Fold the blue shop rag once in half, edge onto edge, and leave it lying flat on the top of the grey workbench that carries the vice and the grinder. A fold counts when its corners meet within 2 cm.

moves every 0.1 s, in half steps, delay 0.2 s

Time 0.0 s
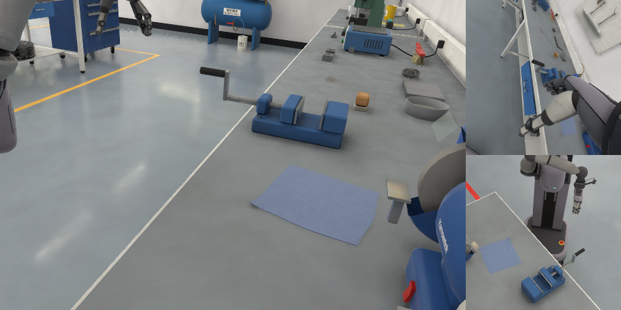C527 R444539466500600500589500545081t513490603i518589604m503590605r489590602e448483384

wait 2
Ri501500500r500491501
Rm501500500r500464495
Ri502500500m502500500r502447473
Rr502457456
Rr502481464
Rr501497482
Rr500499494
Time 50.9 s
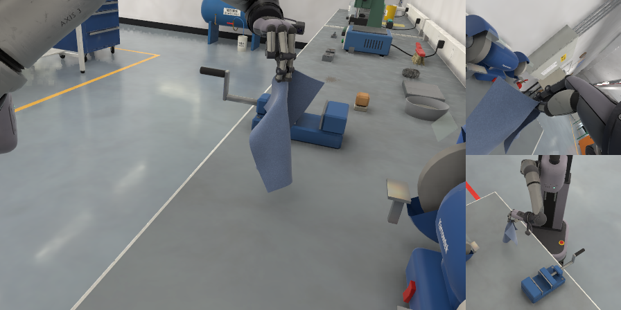C527 R525540403508585448515448416000t515533605i521540605m506537604r491536547e464502395

R502518478e502506502
R482526480
R458538481
R441546483500500498500
R425556486
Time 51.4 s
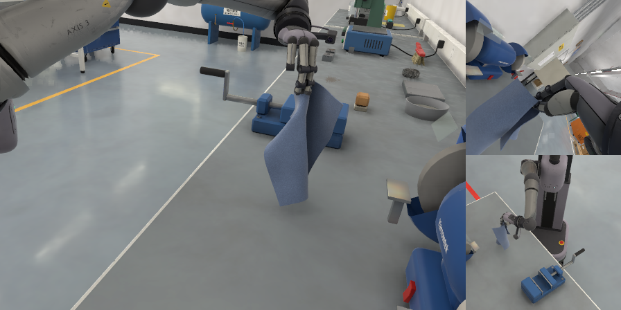C527 R532544396500587451501451413000t515533605i521540605m506536604r491536547e467510398

R419562487
R419568489500494500500
R420568493500488500500e469462490
R430562498502478500500e476462481
R439554501504470500500e478462477
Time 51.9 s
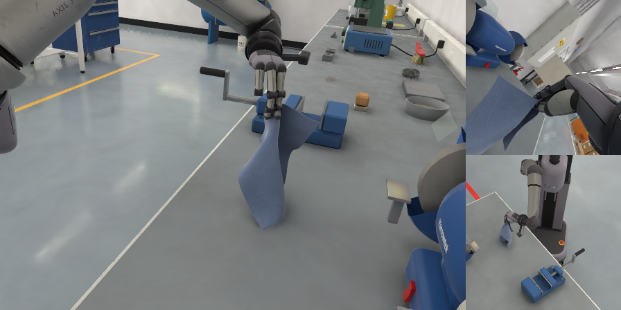C527 R520555394501587451502451413000t515533605i521540605m506536604r491536547e460500398

R453542505508464503500e481464472
R463532508510462503500e488466466
R477520507510470503500
hold
hold
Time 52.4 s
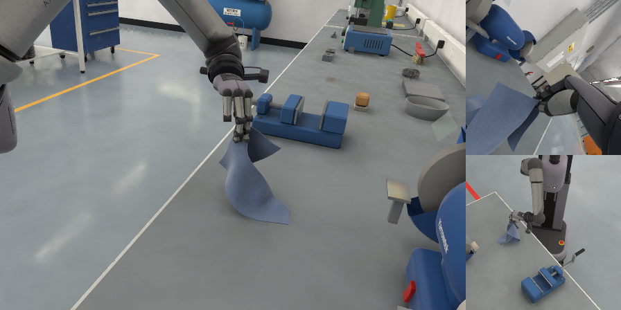C527 R509565394510588454518453414000t514533605i521540605m506537604r491536547e455493394

hold
hold
hold
hold
hold
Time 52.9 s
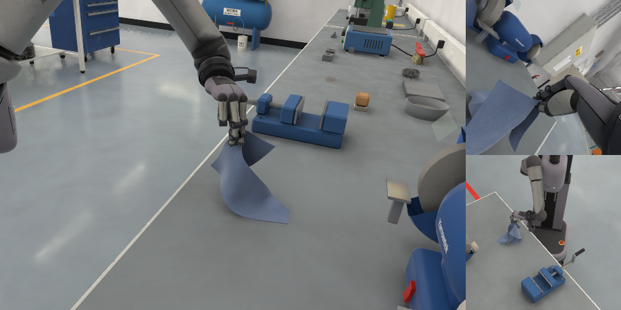C527 R508567395512590457526456414000t514533605i521540605m506537604r491536547e455491391

hold
R500498498
hold
hold
hold
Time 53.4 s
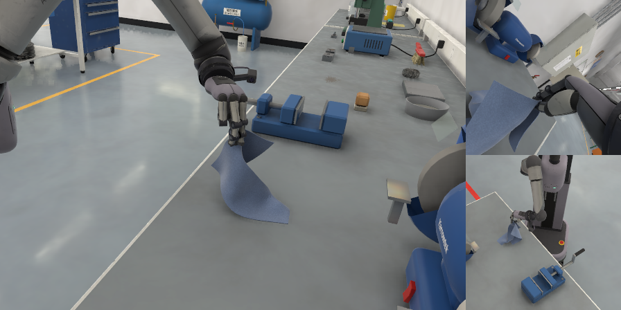C527 R508567395512590458526456414000t514533605i521540605m506537604r491536547e455491391

hold
hold
hold
hold
hold
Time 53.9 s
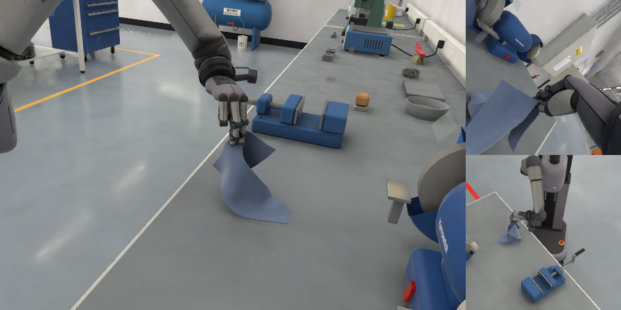C527 R508567394512590458526456414000t514533605i521540605m506537604r491536547e455491391

hold
hold
hold
hold
hold
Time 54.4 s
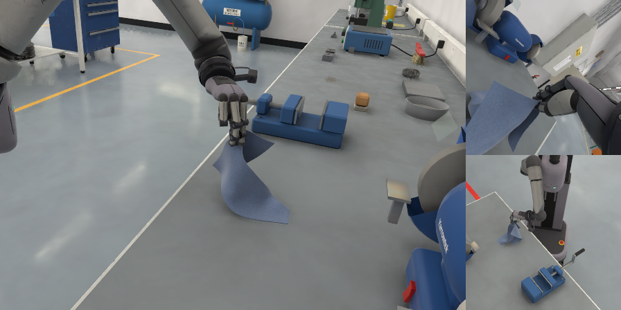C527 R508567394512590458526456414000t514533605i521540605m506537604r491536547e455491391

hold
hold
hold
hold
hold
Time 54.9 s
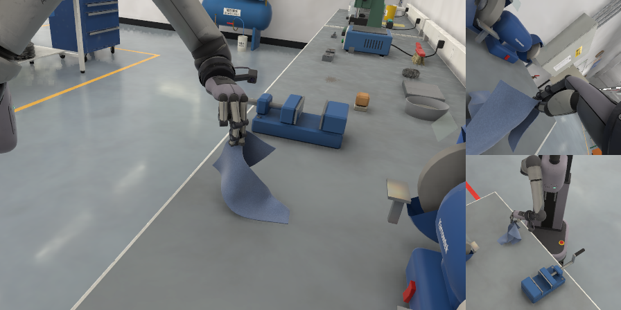C527 R508567394512590458526456414000t514533605i521540605m506537604r491536547e455491391

hold
hold
hold
R496502504504484500500
R493504505508468503500
R489506507511450505500
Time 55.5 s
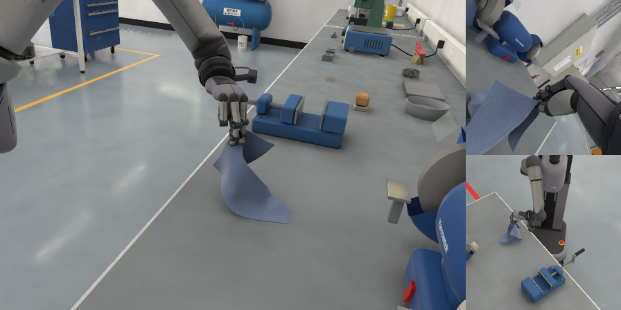C527 R508567394512590458526456414000t514533605i521540605m506537604r491536547e455491391

R487508509515438508500
R487510511517428510500
R487510513517422514500
R487512513516420516500
R487512513514420518500
